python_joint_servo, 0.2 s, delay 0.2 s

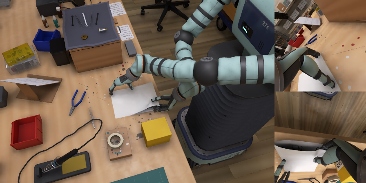R joints 45 7 -63 91 32 -115 -28, 469 9 781, 85 -46 -27, -5 45 -89, 10, tips 13 29 105, 19 51 106, 3 52 106. L joints 90 -4 -105 38 74 -56 98, 593 -112 761, 2 0 -100, -100 4 -2, 81, tips 13 11 103, 18 -89 104, 3 -90 105. Torso joints 226. Camera 669 472 1602, -14 -55 -83, -96 27 -1
right.servo_j([0.786, 0.117, -1.095, 1.594, 0.560, -2.000, -0.486])
right.gripper.move(0.010)
right.move_thumb(0.013, 0.029, 0.105)
right.move_index(0.019, 0.051, 0.106)
right.move_middle(0.003, 0.052, 0.106)
left.servo_j([1.562, -0.074, -1.837, 0.659, 1.294, -0.973, 1.717])
left.gripper.move(0.081)
left.move_thumb(0.013, 0.011, 0.103)
left.move_index(0.018, -0.089, 0.104)
left.move_middle(0.003, -0.090, 0.105)
torso.move(0.226)

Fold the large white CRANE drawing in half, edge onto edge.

right.servo_j([0.766, 0.094, -1.085, 1.624, 0.564, -2.060, -0.473])
right.gripper.move(0.048)
right.move_thumb(0.012, 0.009, 0.104)
right.move_index(0.018, 0.069, 0.105)
right.move_middle(0.004, 0.072, 0.105)
left.servo_j([1.554, -0.080, -1.838, 0.644, 1.294, -0.964, 1.708])
left.move_thumb(0.012, 0.010, 0.103)
left.move_middle(0.003, -0.089, 0.105)
